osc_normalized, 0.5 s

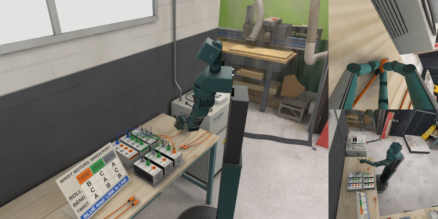R 273 -544 30, -30 -68 -67, -94 8 33, 13, tips 0 -17 152, 8 4 148, -16 9 152. Base. Camera -24 1326 1252, 22 -85 -48, -97 -24 -2

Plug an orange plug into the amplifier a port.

[0.001, -0.002, 0.039, 0.000, 0.000, 0.000, 1.00, 0.000, 0.000, 0.000, 0.000, 0.000, 0.000, -0.001, -0.006, -0.005, 0.000, 0.000, 0.000]
